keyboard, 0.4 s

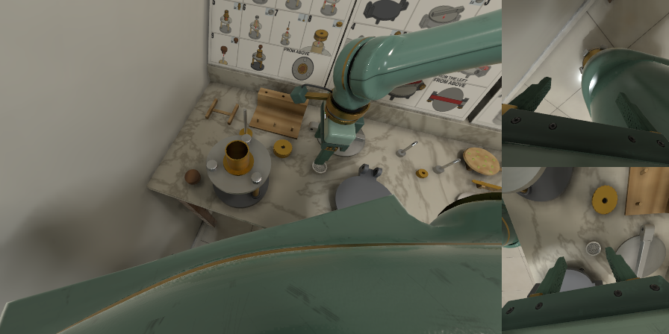R 168 391 246, 0 100 0, 16 0 99, 66. L -240 882 -72, 0 100 0, 97 0 26, 110. Base. Head -15 64. Camera 1351, 0 90 44, 100 0 0

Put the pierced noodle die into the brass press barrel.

R> d34 f60 w7
